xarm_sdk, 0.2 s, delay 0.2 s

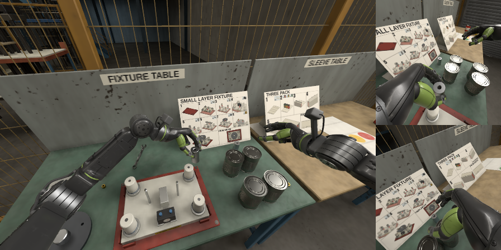R 519 -305 240, 56 60 -57, 74 -68 1, 60, tips 15 9 124, 24 85 125, 6 84 125, -10 40 66, -21 39 60. L 468 -30 191, -35 -57 -75, -85 53 0, 24, tips 15 -26 124, 24 -63 125, 6 -66 125, -10 -43 56, -22 -42 51. Base. Camera 111 -3 583, 80 0 -60, 0 -100 0
right.set_servo_cartesian([519.0, -305.3, 239.7, 179.5, -55.0, 47.9])
right.set_gripper_position(535)
right.move_thumb(14.6, 8.8, 124.3)
right.move_index(24.0, 84.6, 125.5)
right.move_middle(5.8, 83.8, 125.0)
right.move_ring(-9.7, 40.1, 65.8)
right.move_little(-21.3, 38.7, 59.9)
left.set_servo_cartesian([467.9, -30.5, 191.2, -179.9, -41.8, -121.8])
left.set_gripper_position(209)
left.move_thumb(15.0, -25.9, 124.3)
left.move_index(23.7, -63.2, 125.2)
left.move_middle(5.5, -65.9, 125.4)
left.move_ring(-10.3, -42.5, 56.2)
left.move_little(-21.8, -41.6, 51.2)
base.move(0.0, 0.0, 0.0)

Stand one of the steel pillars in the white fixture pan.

right.set_servo_cartesian([518.8, -304.9, 239.8, 179.3, -55.0, 48.0])
right.set_gripper_position(536)
right.move_thumb(14.5, 8.9, 124.3)
right.move_index(23.9, 85.0, 125.4)
right.move_middle(5.7, 84.5, 125.0)
right.move_ring(-9.8, 40.0, 65.7)
right.move_little(-21.1, 38.6, 59.9)
left.set_servo_cartesian([396.2, 23.6, 194.0, -180.3, -40.7, -120.2])
left.set_gripper_position(77)
left.move_thumb(17.5, -45.1, 118.9)
left.move_index(22.5, -55.2, 122.8)
left.move_middle(5.3, -54.2, 120.6)
left.move_ring(-10.7, -43.0, 56.1)
left.move_little(-21.1, -40.7, 51.8)
base.move(-0.2, 0.2, 0.0)
